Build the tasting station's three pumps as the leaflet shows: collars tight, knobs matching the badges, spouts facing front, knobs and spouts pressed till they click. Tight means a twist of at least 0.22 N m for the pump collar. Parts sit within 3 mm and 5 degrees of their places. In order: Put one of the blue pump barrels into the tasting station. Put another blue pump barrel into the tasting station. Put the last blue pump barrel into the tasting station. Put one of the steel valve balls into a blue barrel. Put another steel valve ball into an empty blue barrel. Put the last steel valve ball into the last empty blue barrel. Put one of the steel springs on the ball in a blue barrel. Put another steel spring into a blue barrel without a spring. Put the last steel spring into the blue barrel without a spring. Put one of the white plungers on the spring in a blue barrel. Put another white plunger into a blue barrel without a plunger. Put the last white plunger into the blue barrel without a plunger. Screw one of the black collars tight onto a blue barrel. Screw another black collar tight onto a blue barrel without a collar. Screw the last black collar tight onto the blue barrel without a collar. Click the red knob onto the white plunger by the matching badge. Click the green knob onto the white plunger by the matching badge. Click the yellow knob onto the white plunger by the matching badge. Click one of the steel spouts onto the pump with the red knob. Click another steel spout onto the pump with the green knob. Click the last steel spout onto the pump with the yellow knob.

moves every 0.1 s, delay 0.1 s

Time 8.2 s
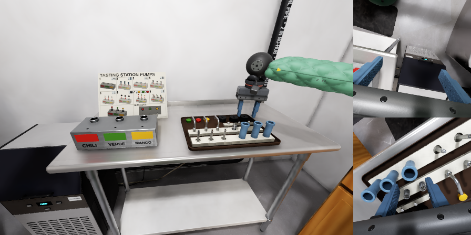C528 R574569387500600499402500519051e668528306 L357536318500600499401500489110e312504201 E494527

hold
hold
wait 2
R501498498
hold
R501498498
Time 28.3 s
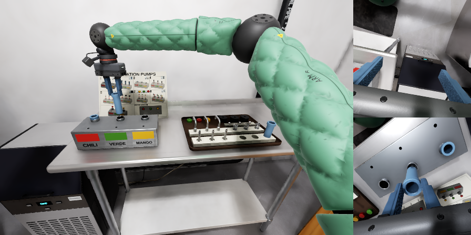C528 R429546392499600499402500522034e550494354 L359536318500600499401500489110e314503201 E494527

R501513499
R501509499
R501511499e493507503
R501515498
R502522498
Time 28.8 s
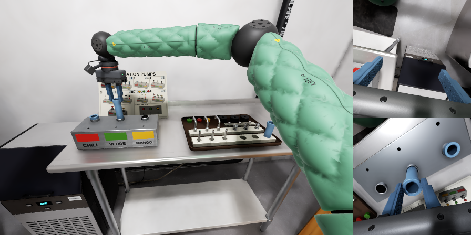C528 R429555392499600499402500522034e551497356 L359536318500600499401500489110e314503201 E494527

R502529500
R502531500
R501529499e492516507
R501520499
R501510499
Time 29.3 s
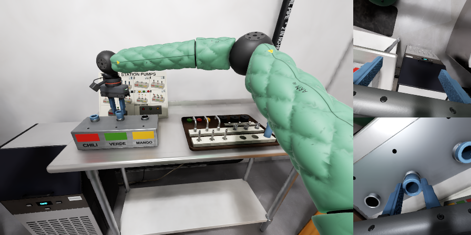C528 R429570392499600499402500522034e551503359 L359537318500600499401500489110e314503201 E494527

R501503499
hold
hold
R501500499500500500517
hold
hold
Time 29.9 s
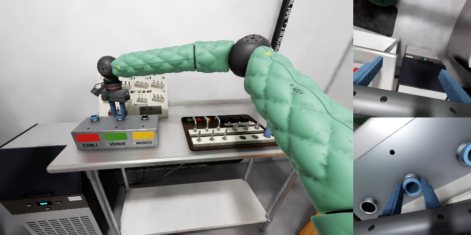C528 R429573392499600499402499522034e551505360 L359537318500600499401500489110e314503201 E494527

hold
R502496499
R503489498
R505482498
R510483499
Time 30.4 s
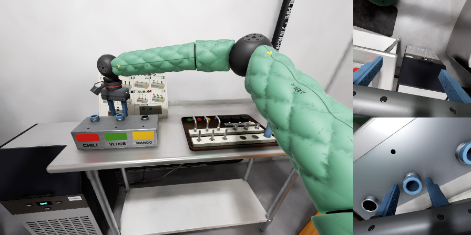C528 R430570392499600499402500522051e551504359 L359537317500600499401500489110e314503201 E494527

R517489499
R525493499
R532494499e522498499
R539495498e529498498
R545496497e535500497
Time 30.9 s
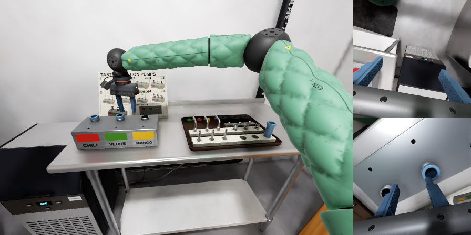C528 R444566391499600499402499522051e566500357 L359537318500600499401500489110e314503201 E494527

R551497497
R554497497
R556498497e545505493
R555499498e544504490
R555500498e543506489
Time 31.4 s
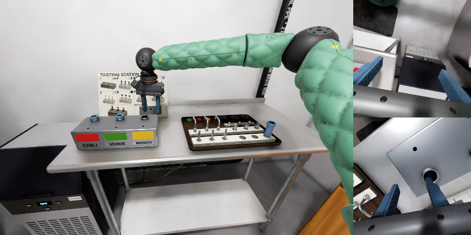C528 R470565391499600499402499522051e588501354 L358536318500600499401500489110e314503201 E494527

R556500498e544508488
R555500497e542509487
R556501497e543510484
R556501497e542512483
R556500498e540511481
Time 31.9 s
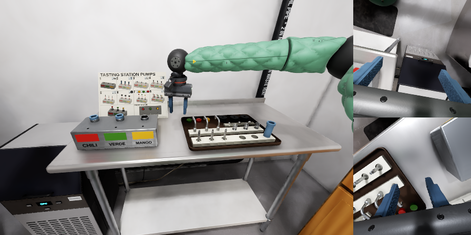C528 R500566390499600499402499522051e615504345 L358536318500600499401500489110e313503201 E494527

R555501498e539511480
R556502497e538513479
R555501497e537514478
R555501497e536515476
R556501497e535516474
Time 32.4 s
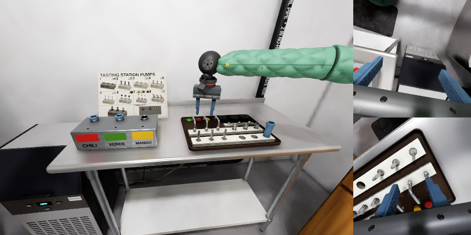C528 R530568389499600499402499522051e639510331 L358537318500600499401500489110e313504201 E494527

R556502497e533517474
R555502497e532517473
R556502498e530517472
R555502498e527517473
R556502497e526518472
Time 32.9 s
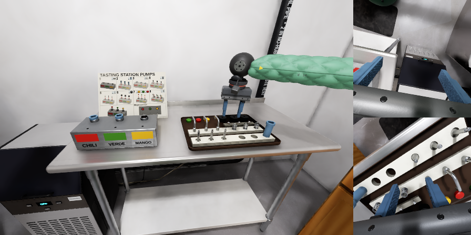C528 R564569388499600499402499522051e662521311 L357536318500600499401500489110e313504201 E494527

R555502497e524518472
R553502497e521519474
R548502498e517515477
R543502498e514513480
R537501498e511510483
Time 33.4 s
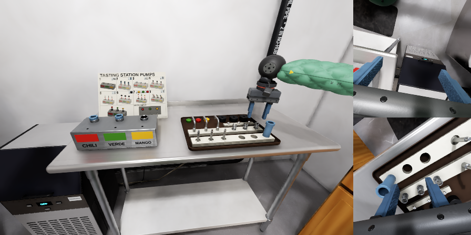C528 R589571388499600499402499522051e672529297 L357536318500600499401500489110e312504201 E494527

R531500498
R526500498
R521501498
R514500499
R508499499
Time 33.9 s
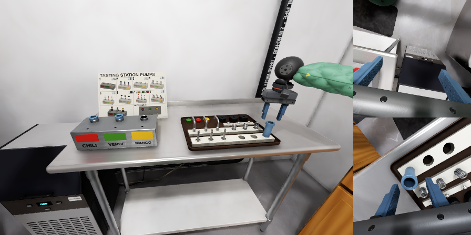C528 R604572387499600499402499522051e678535289 L357536318500600499401500489110e312504202 E494527

hold
R501499499
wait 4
R499498499
R498498499
hold
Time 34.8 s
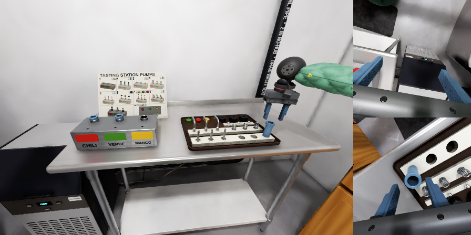C528 R605572387499600499402499522051e678536288 L357536318500600499401500489110e312504202 E494527

hold
hold
R500504499
R500509499500499500500
R500511499
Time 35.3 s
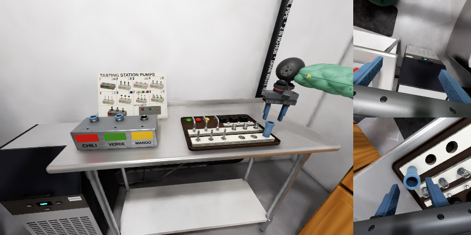C528 R604574387499600499402499522051e678536288 L357537318500600499401500489110e312504202 E494527

R500510499
R501507499
R501504499
hold
hold
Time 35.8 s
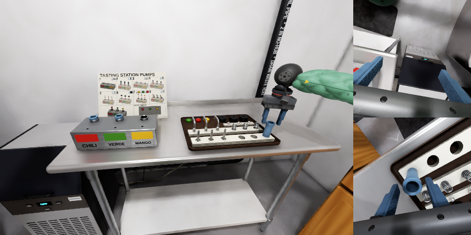C528 R605579387499600499402500521051e679538287 L357536318500600499401500489110e312504201 E494527

hold
R500499499500500500460
R500499499500500500460
R500499499501500500460
R500498499501500500461
R500499498500500500500
hold
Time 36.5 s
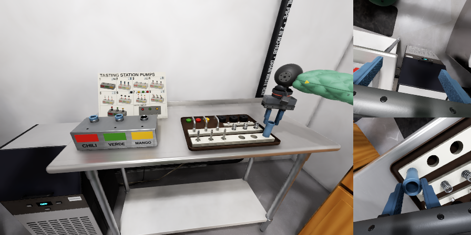C528 R605579387499600499402499521034e679538287 L357537318500600499401500489110e312504202 E494527

R500492499
R499479499
R498472499e496488505
R497475498
R493480499
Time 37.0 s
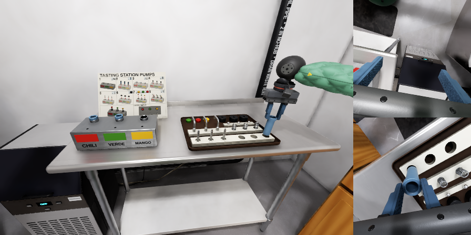C528 R604570387499600499402499521034e678536288 L357536318500600499401500489110e312504201 E494527

R487485500
R480489501
R474490501
R466489500e486484521
R459489500e482480525
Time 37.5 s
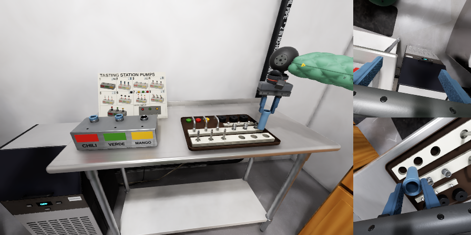C528 R594564388499600499402500521034e675531293 L357536318500600499401500489110e312504202 E494527

R454489502e478478529
R450489503e475479532
R448490502e473480533
R448491502e471481533
R448491502e469481532
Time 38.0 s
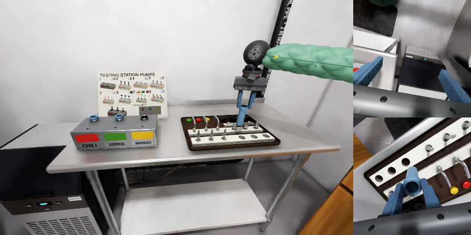C528 R564558389500600499402500521034e661517311 L357537318500600499401500489110e313504201 E494527

R448492501e467482532
R449492501e466482531
R447492502e462482532
R447493502e460484531
R447493502e459486530
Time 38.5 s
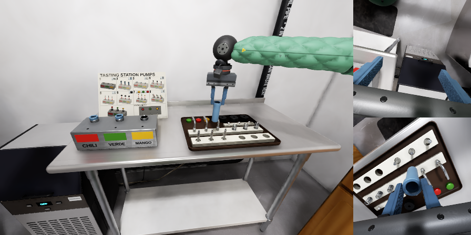C528 R538555391500600499402500521034e646508323 L357537318500600499401500489110e313504201 E494527

R449492502e459486528
R450493502e458487526
R448493502e455489526
R449494502e454491525
R448493502e452491524
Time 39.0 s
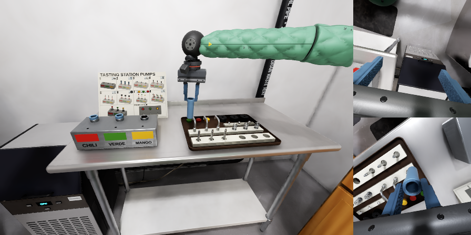C528 R508551392500600499402500521034e624500337 L358536318500600499401500489110e313503201 E494527

R448493502e451492522
R449493501e450493520
R449493502e450494518
R454493502e453497516
R458494501e456499514
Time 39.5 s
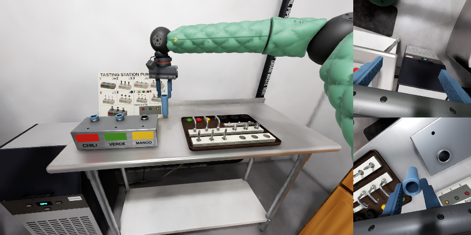C528 R479549394500600499402500521034e599494347 L358537318500600499401500489110e314503201 E494527

R464496500e461499511
R470496500e465500509
R474496499e469502508
R479497499e474502506
R486497500
